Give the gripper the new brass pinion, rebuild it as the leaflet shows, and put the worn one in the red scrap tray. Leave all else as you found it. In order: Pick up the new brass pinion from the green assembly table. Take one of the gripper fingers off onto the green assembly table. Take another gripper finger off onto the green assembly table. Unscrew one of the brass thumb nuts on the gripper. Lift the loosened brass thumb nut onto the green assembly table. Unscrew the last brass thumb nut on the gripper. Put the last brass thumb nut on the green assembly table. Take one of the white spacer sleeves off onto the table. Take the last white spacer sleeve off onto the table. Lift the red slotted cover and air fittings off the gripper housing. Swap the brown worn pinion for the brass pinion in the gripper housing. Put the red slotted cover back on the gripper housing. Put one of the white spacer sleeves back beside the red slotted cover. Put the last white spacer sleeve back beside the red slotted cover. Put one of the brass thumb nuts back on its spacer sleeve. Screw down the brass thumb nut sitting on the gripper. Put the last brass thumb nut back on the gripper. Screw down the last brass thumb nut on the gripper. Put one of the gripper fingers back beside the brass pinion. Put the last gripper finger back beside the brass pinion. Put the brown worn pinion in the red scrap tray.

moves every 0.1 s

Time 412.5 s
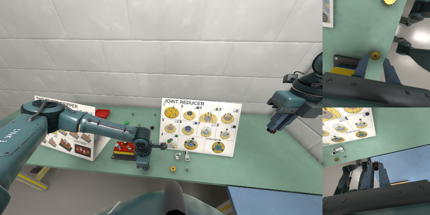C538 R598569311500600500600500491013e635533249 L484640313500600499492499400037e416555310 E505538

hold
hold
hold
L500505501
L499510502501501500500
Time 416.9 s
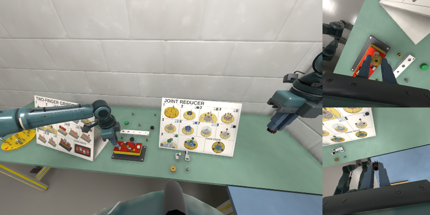C538 R598569311500600500600500491013e634533249 L441622335501600499476501597026e386547289 E505538

L500500500500500500500
L501500500
hold
L501502501
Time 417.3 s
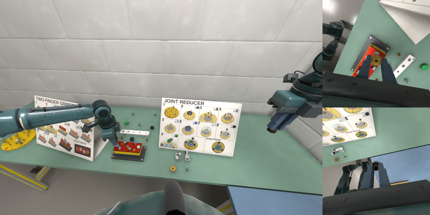C538 R598569311500600500600500491013e634533249 L442622335500600499476501597026e387547290 E505538

L501504501
L500505500
L500504500
L500504500
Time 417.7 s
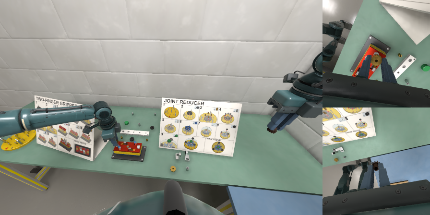C538 R598569311500600500600500491013e634533249 L442624335500600499476501597026e387548290 E505538

L500504500
L500505500
L501505500
L501502500
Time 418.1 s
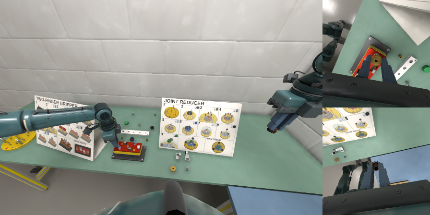C538 R598569311500600500600500491013e635533249 L442626335500600499476501597026e387548290 E505538

hold
hold
L501501500500525500500
L501501500500549500500
L501501500500561500500
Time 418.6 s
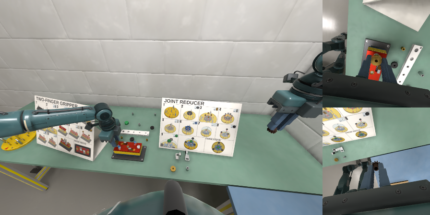C538 R598569311500600500600500491013e635533249 L441626335500600499520501598026e387549290 E505538

L501501500499562500500e501495502
L501501500499562499500
L501501500499562499500
L501500500499562500500
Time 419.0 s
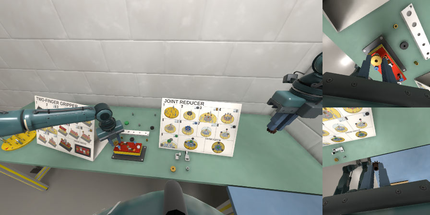C538 R598569311500600500600500491013e635533249 L441626335500600499583501556026e387548291 E505538

L501500500500562500500e502498502
L501500500500562500500
L501500501500562500500
L501500501499562499500e501496502
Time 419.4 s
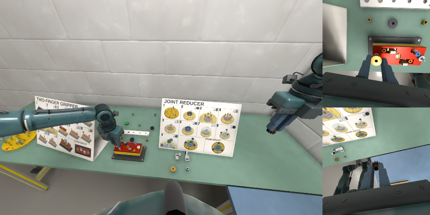C538 R598570311500600500600500491013e635534249 L441627335499600500592500461026e388548291 E505538

L501500501499561499500
L501500501500561500500
L501500501500561499500
L501500501500562499500e501497501
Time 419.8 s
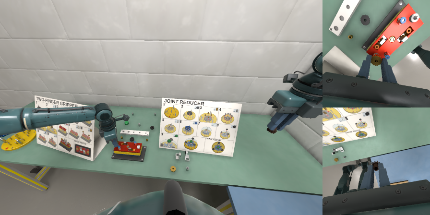C538 R598569311500600500600500491013e635533249 L441626335499600500529500404026e388546291 E505538

L501500501500562499500
L501500501500562499500
L501500500499561499500e500496501
L501500501499561499500
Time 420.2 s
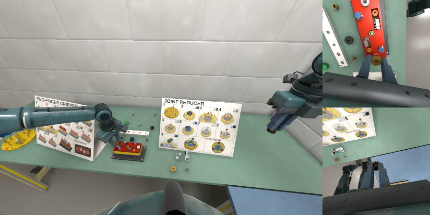C538 R598569311500600500600500491013e635533249 L442626335500600500443500418026e388544291 E505538

L501500501500561500500
L501500501500560500500
L501500501500561499500e501497501
L501500501500561499500
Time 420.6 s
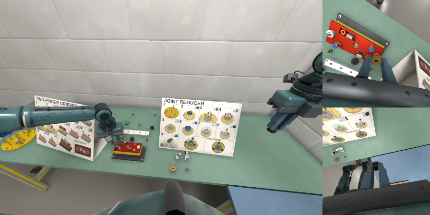C538 R598569311500600500600500491013e635534249 L442627335500600499400500491026e388545291 E505538

L501500501500557500500
L501500501500537500500
hold
L501500501500502500500
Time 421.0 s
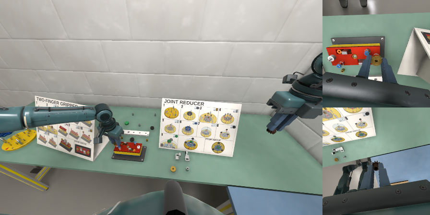C538 R598570311500600500600500491013e635534249 L442627335500600499406500534026e388544292 E505538

hold
L500500500
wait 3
L500500500500500500510
L500500500500500500508
